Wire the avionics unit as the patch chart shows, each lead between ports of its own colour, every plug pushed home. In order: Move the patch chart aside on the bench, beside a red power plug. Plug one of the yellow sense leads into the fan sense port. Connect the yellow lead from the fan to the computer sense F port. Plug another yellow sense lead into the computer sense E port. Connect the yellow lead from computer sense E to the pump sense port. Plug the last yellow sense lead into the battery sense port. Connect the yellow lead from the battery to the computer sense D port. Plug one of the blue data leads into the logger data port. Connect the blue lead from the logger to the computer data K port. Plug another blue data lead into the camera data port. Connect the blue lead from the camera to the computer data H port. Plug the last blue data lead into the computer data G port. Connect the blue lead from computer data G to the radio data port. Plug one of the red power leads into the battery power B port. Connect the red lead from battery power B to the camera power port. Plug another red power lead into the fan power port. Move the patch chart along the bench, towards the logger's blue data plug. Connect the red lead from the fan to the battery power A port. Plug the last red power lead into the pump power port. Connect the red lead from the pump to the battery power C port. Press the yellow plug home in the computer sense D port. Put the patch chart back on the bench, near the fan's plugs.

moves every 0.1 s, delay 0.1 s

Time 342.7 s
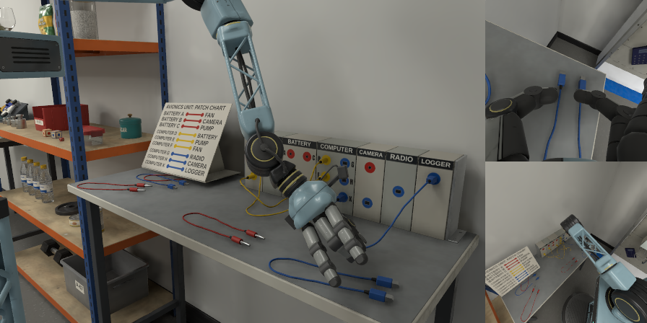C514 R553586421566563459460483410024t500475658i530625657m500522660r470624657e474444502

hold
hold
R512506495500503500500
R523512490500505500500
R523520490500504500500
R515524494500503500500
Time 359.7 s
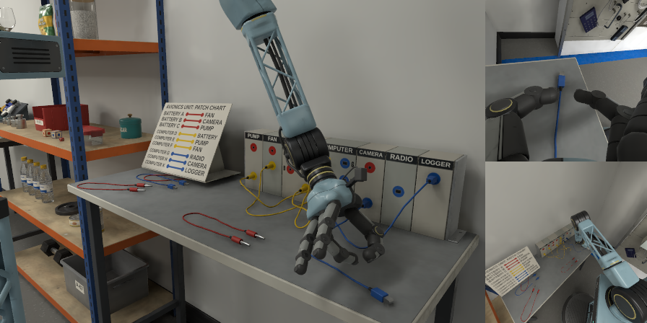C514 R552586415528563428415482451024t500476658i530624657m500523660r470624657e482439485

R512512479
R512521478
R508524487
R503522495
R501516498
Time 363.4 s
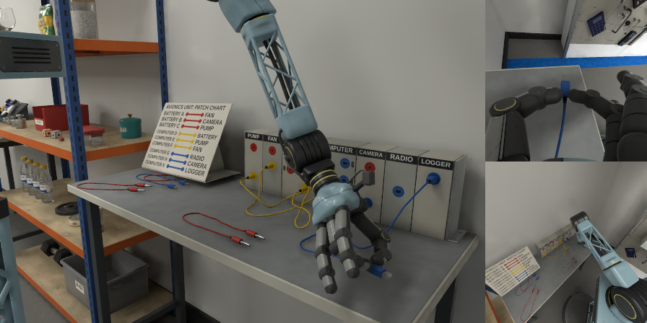C514 R555585410536563432420483442009t500481658i530594677m500514660r470593677e481440489

R500486504500491500500
R501487504500492500500t500510494m500483490e487498520
R500487506500492499500m500485492e495489505
R500490512500490499500e504475487
R502493516500489499500m500483491e510470475
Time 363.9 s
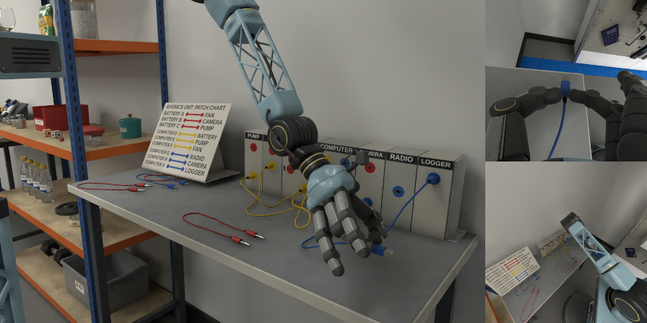C514 R555577412547564439430484430009t500481658i530594677m500514660r470594676e473438501

R503493520501487499500t500512493m500480488e511468470
R504492525501484500500t500515491m500477485e509470471
R505491530502482500500t500516490m500474483e507472473
R505493533502481499500t500518488m500471480
R505494534502480499500t500520486m500469477
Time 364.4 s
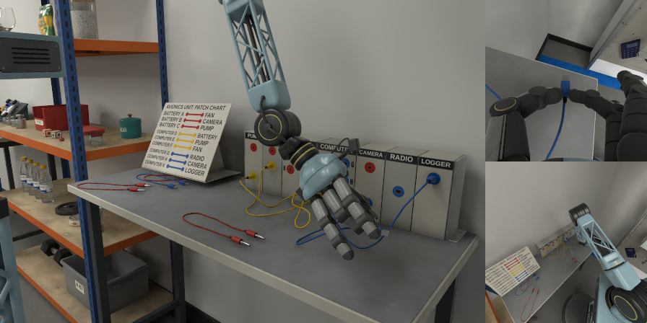C514 R557573423560563452448485416009t500482658i530594677m500514660r470594676e477423489

R505495533502479499500m500469478
R505494533502479499500
R504494533502480500500
R503494533502480500500
R500494533502479500500
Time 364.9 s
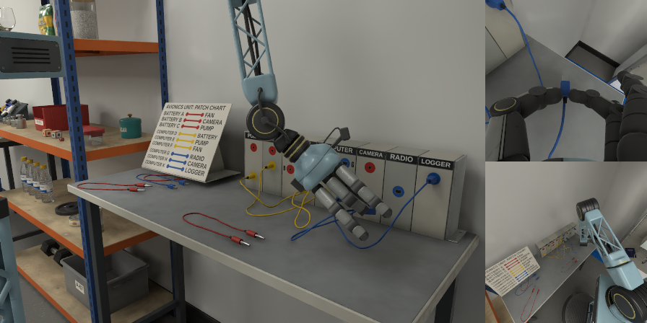C514 R560569442574564479483488402009t500482658i530594677m500514660r470594676e479415479

R499494531502479500500e504490480
R498493531502480500500
R495493532502480500500
R493492532502480500500
R491492529502479500500
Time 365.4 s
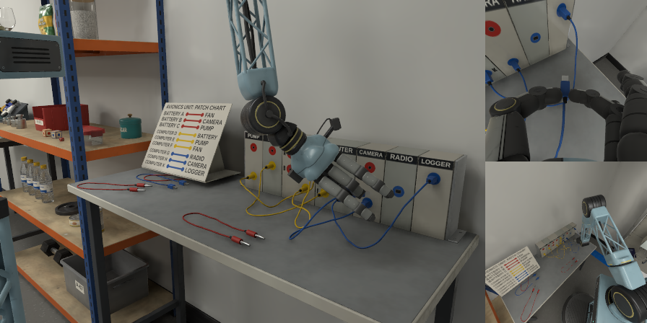C514 R559566458577564505515490402009t500482658i530594677m500514660r470594676e480410471

R487492529502479501500
R485493528501479501500
R487495530501480501500
R492500531501480501500e503501488
R502507533502483501500e506510493
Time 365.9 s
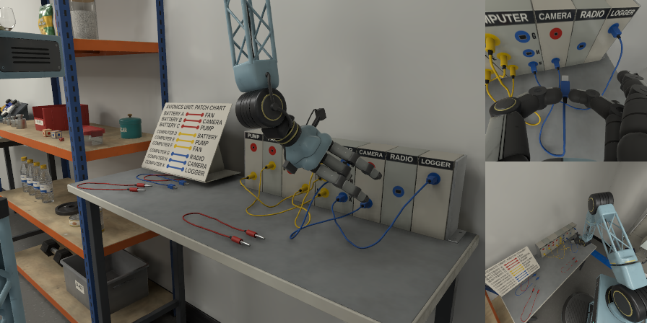C514 R552562477568564535551493414009t500482658i530594677m500514660r470594676e480405463

R511515535501487501500
R518520533501492500500
R521521528
R519518522
R515514517
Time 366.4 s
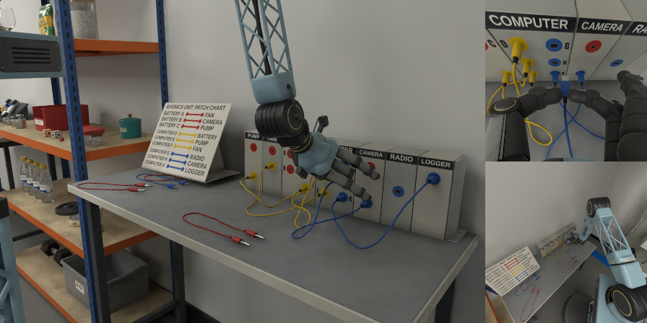C514 R557569492559564549567495426009t500482658i530594677m500514660r470594676e484414463

R508508509
hold
Rt500518488m500472481
R500499499t500515490i500498501m500476485r500497501
R500500501t500512493i500494502m500481489r500494503
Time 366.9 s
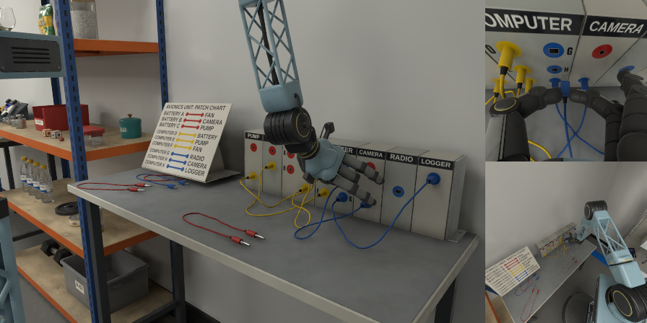C514 R562573498559564549567495426009t500482658i530594677m500514660r470594676e485419465

R498500505t500509494i500496501m500485492r500496502
R495500509i500499500r500500501
R494500512i500503499r500503499
R495500511t500510495i500504499m500483491
R499500508
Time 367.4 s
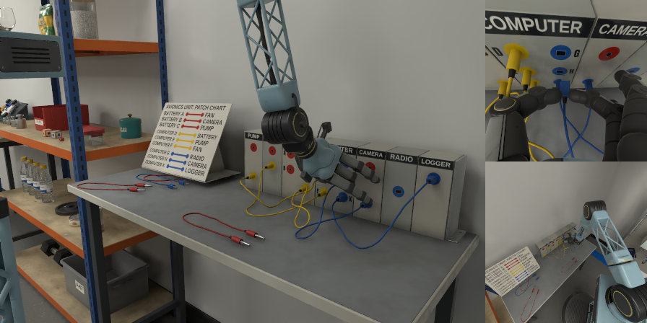C514 R561574501559564549567495426009t500481658i530591678m500514660r470592678e484419467

R502500505
R503500504
R502500503t500513493i500501500m500480488r500501499
R502499503t500515492m500477486
R502499503t500517490m500474483e498500505
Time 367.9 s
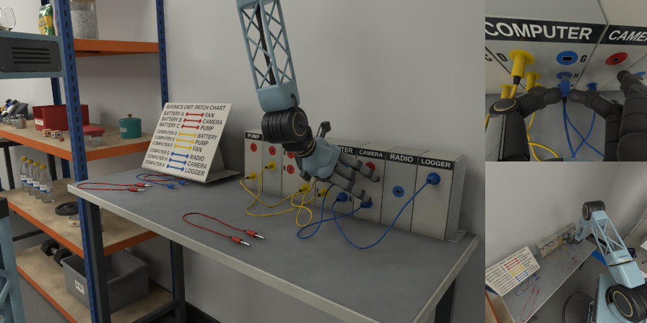C514 R561574504559564549567494426009t500481658i530594677m500514660r470593677e484419469

Rt500519489m500471481
R501500502t500520487m500469477r500501500
Rt500521486m500467476
hold
R502500501501500499500
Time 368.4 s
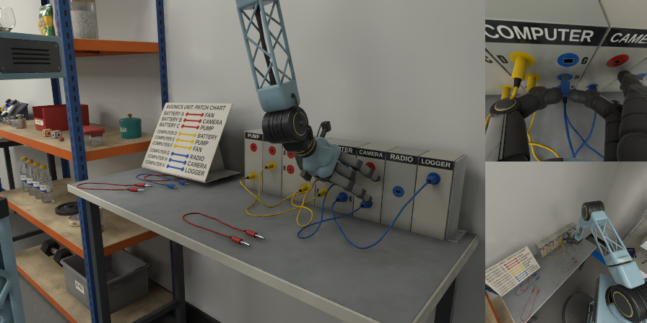C514 R561574504559564549567494426008t500482658i530595677m500514660r470595676e484419470

R502500501505499495500
R502500501510498490500
R502500501513497487500
R502499501513497486500
R503499502514497486500
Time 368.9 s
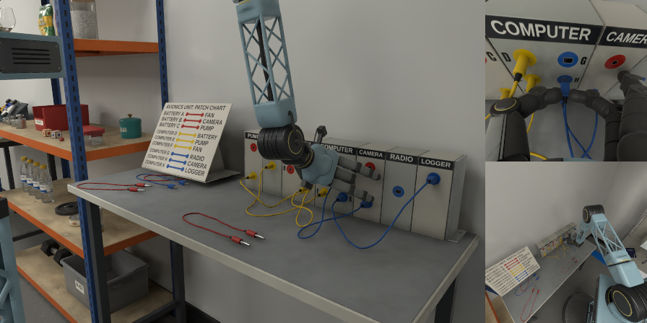C514 R562574505565548559569495428008t500482658i530595677m500514660r470595676e487426466

R503500503514496486500
R503501502514496487500
R503499503513496488500
R504499505509498492500
R506499507
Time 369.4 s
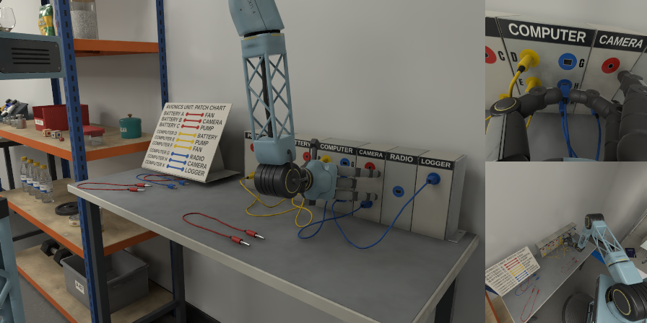C514 R563573505568520570572495431009t500482658i530595677m500514660r470595676e492444458

R507498509
R508499510
R509499511
R509499510
hold
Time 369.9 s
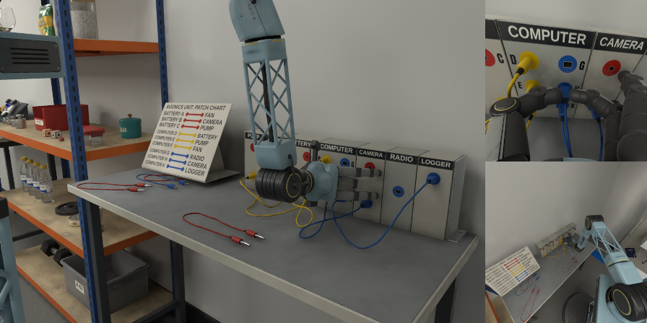C514 R564573506569518570572495431009t500482657i530596676m500514660r470595676e492447457

hold
R505499505
R501499501t500521488i500501499m500467477
R500499501t500515491i500507496m500475484r500508496
R501499501500499499500t500504497i500511494m500493494r500519490
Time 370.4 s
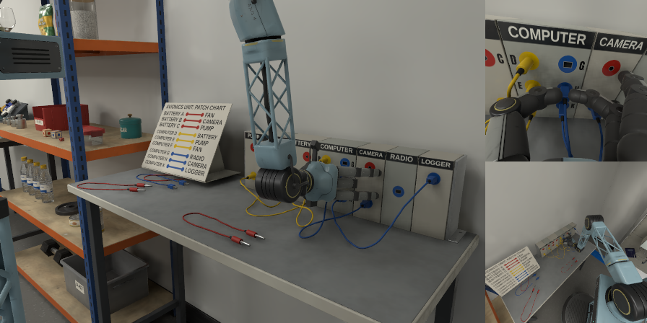C514 R564573506569518570572495431008t500482658i530596676m500514660r470595676e492447457

R501500502t500496500i500519489m500506499r500522486
Rt500494501i500516490m500508500r500520486
Rt500494501i500515489m500508501
Rt500495501i500511491r500510492
Rt500496501m500501501r500505496
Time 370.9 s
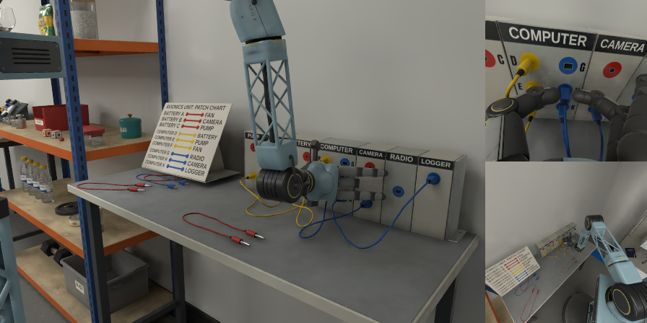C514 R564573507569517571572495431019t500479657i530617663m500521660r470619662e492447457

R498500499t500496501m500499500r500503497
R492499493
R486498487499500501500r500502498e500493498
R484494485495501504500e498479502
R486489489491501508500t500501500e494461509
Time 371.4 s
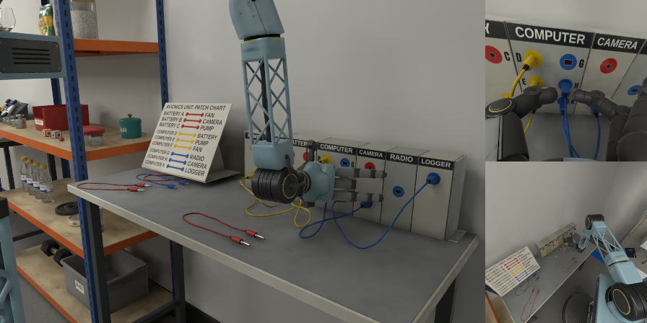C514 R560572503568519570572495431024t500474658i530624657m500521660r470622659e492446456

R487486492489501511500t500502500
R487487493488501512500
R488487493488501512500t500502500
R489488493488500511500
R493492495492500507500
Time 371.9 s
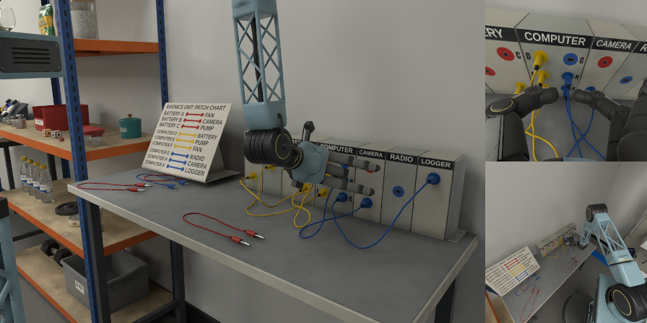C514 R554566499564544563572495431022t500476658i530624657m500521660r470623658e488424461

hold
R500500500
hold
hold
hold
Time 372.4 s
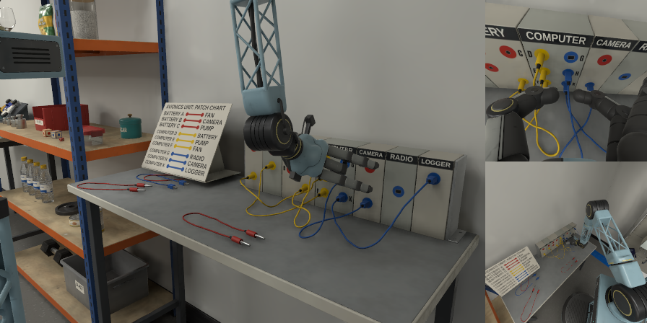C514 R552565498562550561572495431021t500477658i530624657m500521660r470623658e485417463

R488495497t500496500m500504500
R474488495t500495500m500505500
R461482492t500495500
R455480492
R451481493e490477504
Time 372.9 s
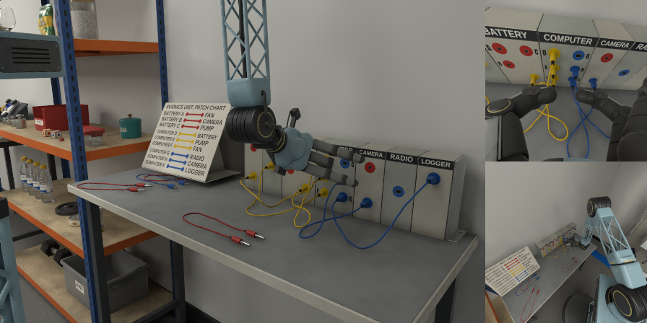C514 R541560495562550561572494431030t500472658i530624657m500526660r470623658e483412463

R449482497
R448486504500500500500
R448491511500502500500
R448497519500507500500
R449501525499511500500e488503539
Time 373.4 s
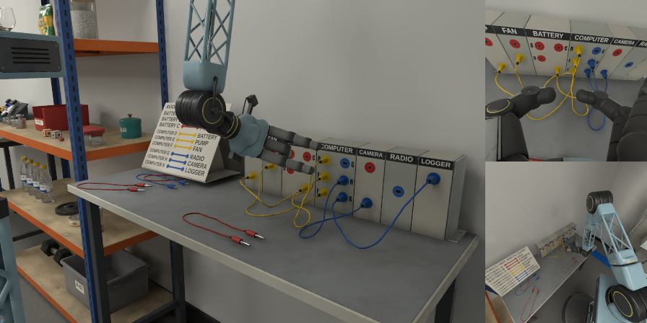C514 R514552497563550559570494429031t500472658i530624657m500526660r470623658e478403467

R450505529498514501500
R452507532497515501500
R454509534497515501500
R456511535498515501500
R456513537498516501500
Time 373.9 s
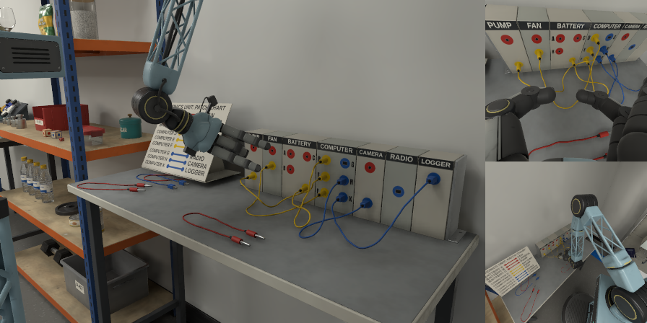C514 R490555512575554540551492414032t500471658i530625657m500526660r470623658e471406488

R458513538497516501500
R458514539497515501500
R459514539498515501500
R460515539498516502500
R461515540498516502500
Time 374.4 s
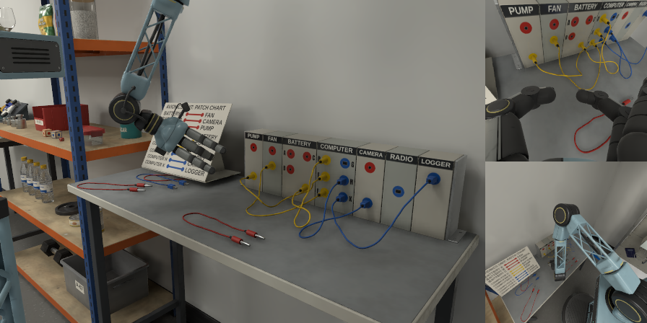C514 R469562530581556516527489404032t500471658i530625657m500526660r470623658e459415511

R460516540498516502500
R460516539498515502500
R461515539498515503500
R462515539499515503500e479528524
R463515539499515503500e480530522
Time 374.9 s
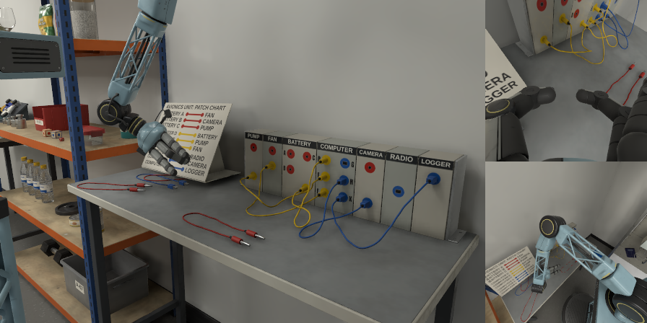C514 R449570550580559491500486401032t500471658i530625657m500526660r470623658e446427528

R463516538499515502500e480533521
R463516538499514502500
R464517537499514503500
R468516534500513503500
R473516528500511502500
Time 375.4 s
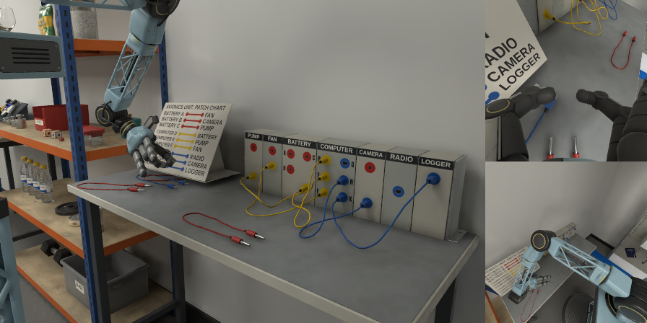C514 R430579569572562469474483405032t500471658i530625657m500526660r470623658e435444540

R481517520500509502500
R488517513500507501500
R495511506
hold
R500500499501500501500
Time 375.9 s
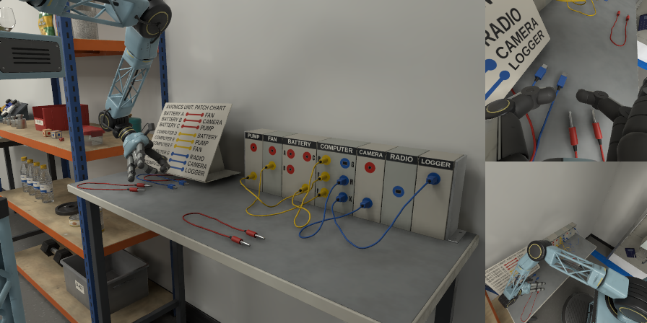C514 R422586577567563460462482409032t500471658i530625657m500526660r470623658e427456545

hold
R503501499
R513505495500498500500
R524511489500497500500
R524519489500497500500e514510492
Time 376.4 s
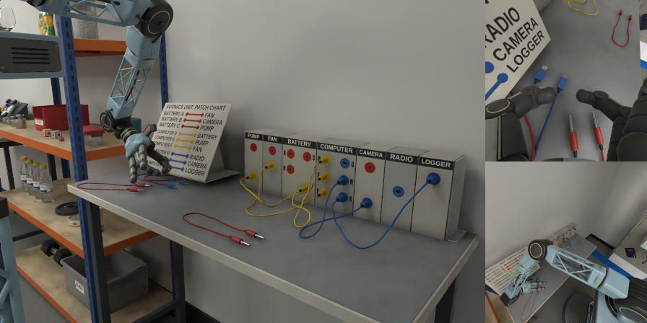C514 R426587575567563461463482409032t500471658i530625657m500526660r470623658e428456544

R517524492
R508523497
R503517499
R500510499
hold
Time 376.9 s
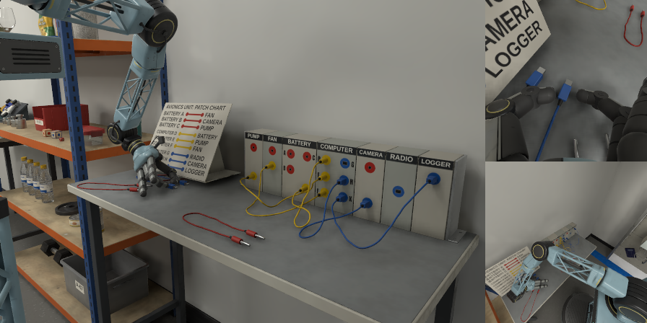C514 R432597572568563462465483408031t500472657i530625657m500526660r470623658e431463542

hold
R499502501
R497501503t500502501m500498500r500501499
Rt500506501m500495500
Rm500495500
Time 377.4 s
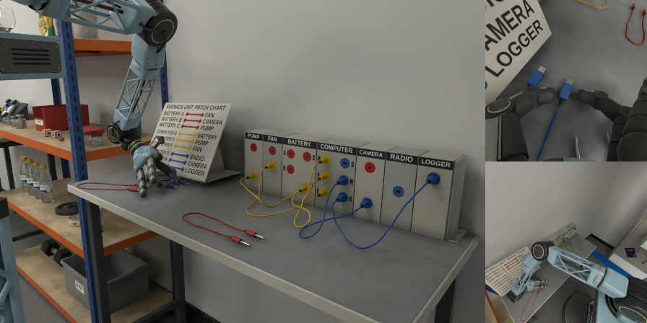C514 R431597573567564463465484408028t500474657i530625657m500525660r470623659e431463542

Rm500495500r500502498
Rt500503500m500495500
Rt500503500m500495500
Rt500504500m500495500
Rm500495500
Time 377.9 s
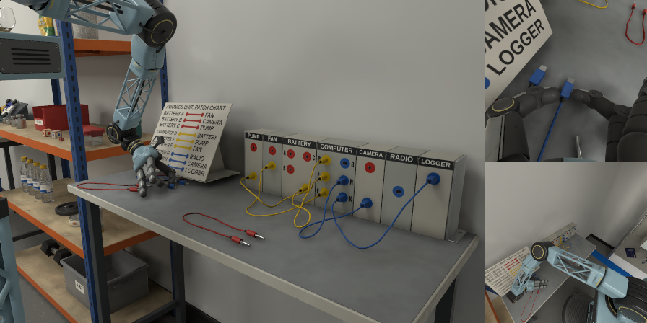C514 R431597573568564463465483408016t500478658i530625657m500517660r470622660e431463542

Rt500500499m500499500
Rt500507496i500498501m500488493r500501499
Rt500514491i500495504m500476484r500498502
Rt500520488i500493506m500470478r500494505
Ri500492506r500492506
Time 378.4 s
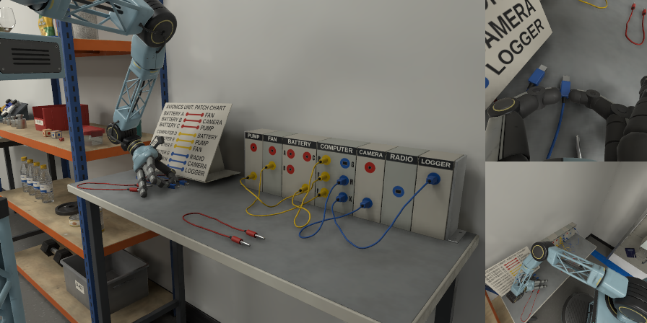C514 R431597573567564463465483408010t500480657i530621660m500514659r470620661e431463542

R500498499t500521488i500492506m500470479r500492506
R500496500i500492506r500493505
R500491501i500492505r500492505
R498487502t500518489i500492505m500471480r500493505
R496484503t500515491i500492505m500475484r500492505
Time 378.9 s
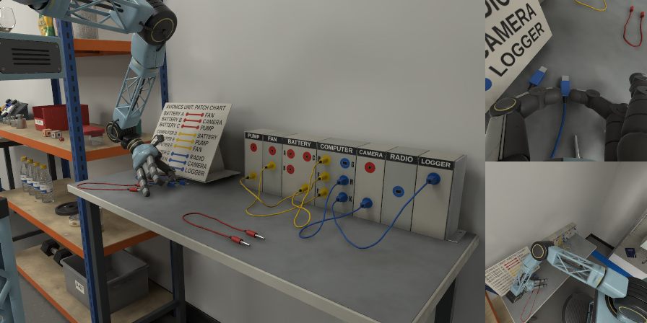C514 R431595573568563462465483408009t500482657i530608669m500514659r470608670e431462542

R494484504t500512493i500492505m500480488r500492505
R496488503t500508495i500491504m500485492r500497502
Ri500494503r500499500
R500500500i500496502r500502498
Rt500509495i500496502r500503498
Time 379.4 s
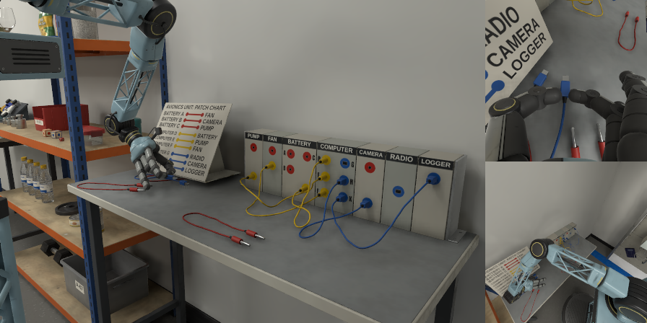C514 R429589575567564462465483408010t500481658i530597675m500514660r470601674e431457543

Ri500497501r500498501
hold
R500492500r500497501
R499479500500499500500
R498466501r500498501
